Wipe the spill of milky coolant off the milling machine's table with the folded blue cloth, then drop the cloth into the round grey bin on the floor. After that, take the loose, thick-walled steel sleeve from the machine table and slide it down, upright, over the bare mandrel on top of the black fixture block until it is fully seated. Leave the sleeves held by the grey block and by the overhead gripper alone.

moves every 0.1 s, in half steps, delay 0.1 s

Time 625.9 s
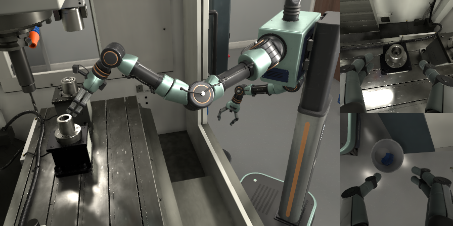C532 R578781669461592499413464533066t500458646i512540647m488540647e660694627 L410634491433574500500500600102t500560646i512442647m488441647e518631487

done
